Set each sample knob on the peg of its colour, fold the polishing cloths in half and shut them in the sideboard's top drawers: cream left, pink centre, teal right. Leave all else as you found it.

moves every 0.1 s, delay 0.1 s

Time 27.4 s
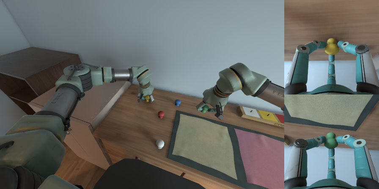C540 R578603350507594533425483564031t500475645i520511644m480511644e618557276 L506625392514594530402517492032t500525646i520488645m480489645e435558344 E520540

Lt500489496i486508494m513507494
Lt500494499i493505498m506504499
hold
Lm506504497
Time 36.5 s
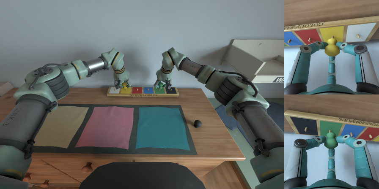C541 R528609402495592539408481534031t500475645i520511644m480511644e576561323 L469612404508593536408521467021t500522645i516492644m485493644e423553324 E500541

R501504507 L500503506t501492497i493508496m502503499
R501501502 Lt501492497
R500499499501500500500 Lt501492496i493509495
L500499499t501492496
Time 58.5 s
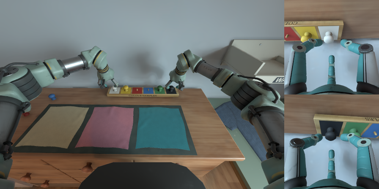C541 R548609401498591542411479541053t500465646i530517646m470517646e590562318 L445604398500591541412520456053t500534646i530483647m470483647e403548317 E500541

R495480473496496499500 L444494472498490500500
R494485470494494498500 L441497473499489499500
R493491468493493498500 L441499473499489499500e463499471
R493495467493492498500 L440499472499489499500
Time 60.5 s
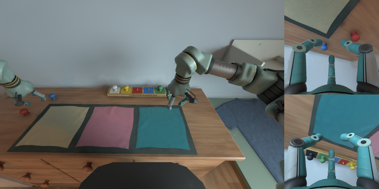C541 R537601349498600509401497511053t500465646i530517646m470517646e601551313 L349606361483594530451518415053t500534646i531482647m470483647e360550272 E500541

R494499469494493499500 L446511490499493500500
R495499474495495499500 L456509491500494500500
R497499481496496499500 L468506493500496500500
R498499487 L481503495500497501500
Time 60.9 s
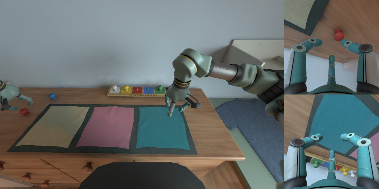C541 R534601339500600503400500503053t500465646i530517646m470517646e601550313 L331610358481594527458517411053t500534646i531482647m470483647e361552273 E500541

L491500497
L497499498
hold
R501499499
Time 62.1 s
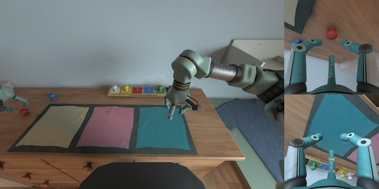C541 R534601336500600500400500501053t500465646i530517646m470517646e600550313 L326611357480594527460517410053t500534646i531482647m470483647e361553274 E500541

L501500499
L501503499
L501508499
L501513499
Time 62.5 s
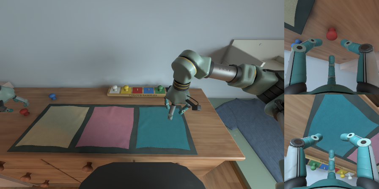C541 R534601336500600500400500501053t500465646i530517646m470517646e600551313 L326612357480594526460517410053t500534646i531482647m470483647e361553274 E500541

L500518499501500499500
L500522498
L500522498
L501520498
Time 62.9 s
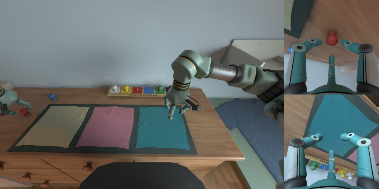C541 R534601336500600500400500501053t500465646i530517646m470517646e600551313 L325619357480594527460517410053t500534646i531482647m470483647e361555274 E500541

L501515499
L501509499
hold
L502501499
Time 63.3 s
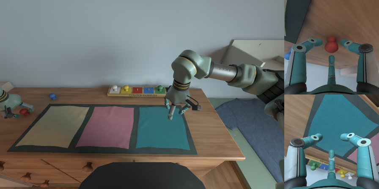C541 R534601336500600500400500501053t500465646i530517646m470517646e600551313 L325624357480594527460518410053t500534646i531482647m470483647e361558275 E500541

hold
hold
L501498498
Lt500498499i497501499m502501499
Lt500493498i490505497m509505497
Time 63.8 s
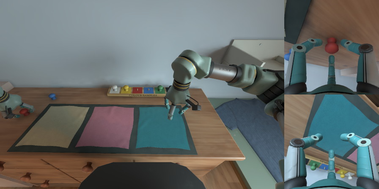C541 R534601336500600500400500501053t500465646i530517646m470517646e600551313 L325624357481594527460518410053t500534646i531482647m470483647e361558275 E500541

Lt500498499i497502499m503502499
Lt500493499i491505498m509505498
Lt500500501i499501501m501500501
Lt500494499i492505498m508504498
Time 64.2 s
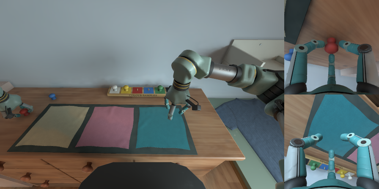C541 R534601336500600500400500501053t500465646i530517646m470517646e600551313 L325624357481594527460518410038t500528645i523487645m477487645e361558275 E500541

Lt500502501i502499501m498499501
Lt500497499i496503499m504503499
Lt500491497i489506496m511506496
Lt500485495i482510492m517510492
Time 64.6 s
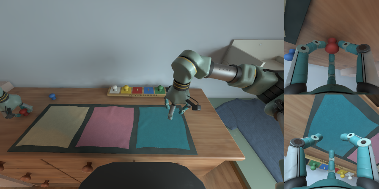C541 R534601336500600500400500501053t500465646i530517646m470517646e600551313 L325624357481594527460518410034t500527645i521488645m479488645e361558275 E500541

Li484509492
Lt500487495i484510492m516509492
hold
hold
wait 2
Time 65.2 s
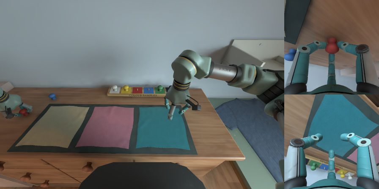C541 R534601336500600500400500501053t500465646i530517646m470517646e600551313 L325624357480594527460518410030t500525645i519488645m481489644e361558275 E500541

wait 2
L502493499
L503487498
L505475497
L509463496500501501500
L518455497500503501500
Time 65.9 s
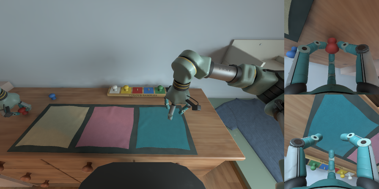C541 R534601336500600500400500501053t500465646i530517646m470517646e601551313 L326620357480594527460518410030t500525645i519488645m481489644e361557274 E500541

L528453499500504500500
L540463502500506500500
L551475506500508500500e501487500
R501499500 L558486509501509500500i485511492m516508493e502491505
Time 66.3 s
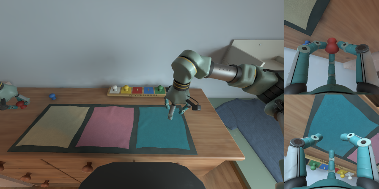C541 R534601337500600500400500501053t500465646i530517646m470517646e600551313 L335607357481594528456518412030t500525645i519488645m481489644e359552271 E500541

L561492510501509500500
L562495511501509500500
L563496511500509500500
L563496511500509500500
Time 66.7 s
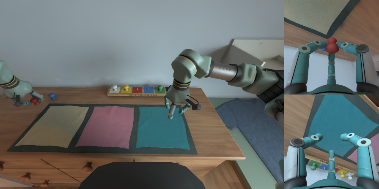C541 R534601337500600500400500501053t500465646i530517646m470517646e600550313 L354604361484594531447518417030t500525645i520489645m482489645e360549271 E500541

L563497511500509500500
L562497512501509500500
L562497512501509500500
L562497512501509500500
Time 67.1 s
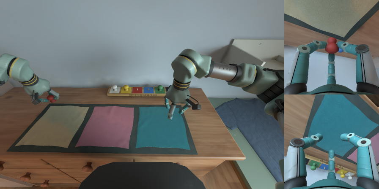C541 R534600337500600500400500501053t500465646i530517646m470517646e600550313 L374604365487594533439518423030t500525645i520489645m482489645e362548277 E500541

L563496511500509500500
L563496511500509500500e520494531
L563496511501509500500e522493532
L562496511501509500500
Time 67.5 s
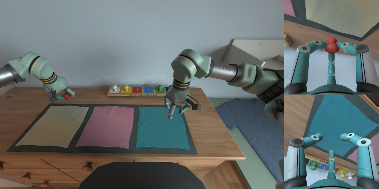C541 R534601337500600500400500501053t500465646i530517646m470517646e600550313 L394603369490594534432518429030t500525645i520489645m482489645e367547285 E500541

L562496511501509500500
L562496511501509500500
L562496511501509500500
L561497511501509500500
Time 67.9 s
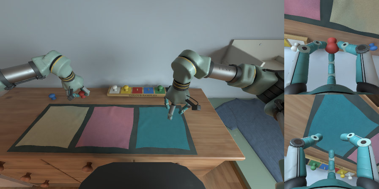C541 R534601337500600500400500501053t500465646i530517646m470517646e600550313 L414603373493593536425519437030t500525645i520489645m482489645e374546295 E500541

L561497511500509500500
L561497511500509500500
L561497511501509500500
L561497510501509500500e541495530
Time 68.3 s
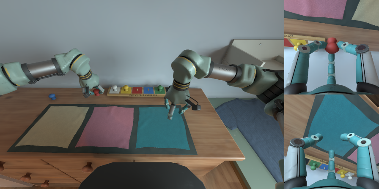C541 R534601336500600500400500501053t500465646i530517646m470517646e600550313 L433602377497593536419519445030t500525645i520489645m482489645e384545305 E500541

L561497511501509500500e542496528
L561496511501509500500m515509492
L561497512501509500500
L561497512501509500500
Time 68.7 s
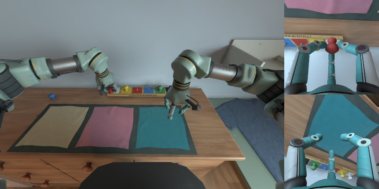C541 R534601336500600500400500501053t500465646i530517646m470517646e600550313 L453602381500593537414519453030t500525645i520489645m482489645e397544313 E500541

L560498513501509500500
L558500518501509500500
L556503523501508500500
L550508531501506500500
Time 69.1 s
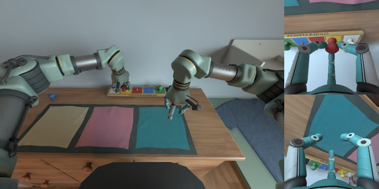C541 R534601336500600500400500501053t500465646i530517646m470517646e600550313 L472602387504593538409519462030t500525645i520489645m482489645e412544321 E500541

L544513537501505500500
L534517539501504500500
L525519536
L514517527
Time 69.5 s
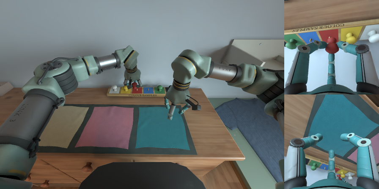C541 R533601336500600500400500501053t500465646i530517646m470517646e599550313 L486606399506593537407519467030t500525645i520489645m482489645e431548326 E500541

L506513518
R499498498 L501507509
L499503503
hold
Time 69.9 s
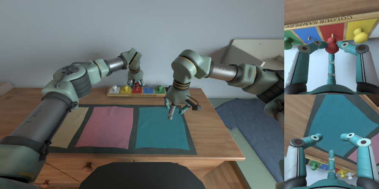C541 R533601336500600500400500501053t500465646i530517646m470517646e599550313 L489611405506592538407519468030t500525645i520489645m482489645e442553327 E500541

hold
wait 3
L497499498
hold
hold
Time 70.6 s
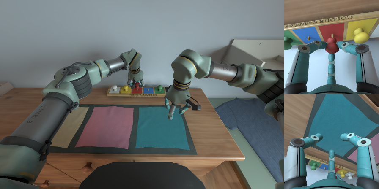C541 R534601336500600500400500501053t500465646i530517646m470517646e600550313 L489611405506592538407519468030t500525645i520489645m482489645e442553327 E500541

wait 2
L499499498
L499500498
L499502498
L499504498
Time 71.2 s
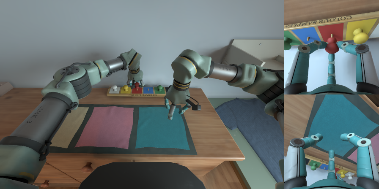C541 R534601336500600500400500501053t500465646i530517646m470517646e600550313 L489611405506592538407519468030t500525645i520489645m482489645e441553327 E500541

L499504499
L499504499
L500504499
L500505498
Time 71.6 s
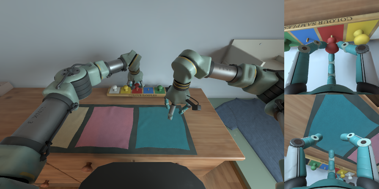C541 R534601336500600500400500501053t500465646i530517646m470517646e600550313 L489613405506592538407519468030t500525645i520489645m482489645e442554327 E500541

L499505498m515510491
L499505498
L499504498
L499504498
